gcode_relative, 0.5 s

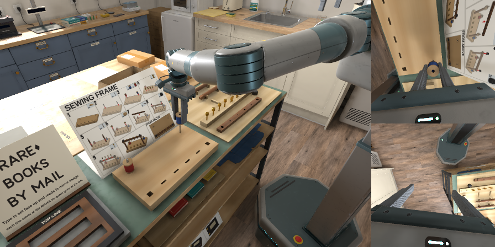R 437 -278 430, 0 0 -100, 0 100 0, 128. L 403 643 112, 0 0 -100, 95 30 0, 34. Base. Camera -259 1015 679, 67 -41 -62, -53 -85 -2

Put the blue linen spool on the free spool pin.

T2 G91 G1 X-0.6 Y0.2 Z-4.1 A0.0 B0.0 C0.0 S23.7
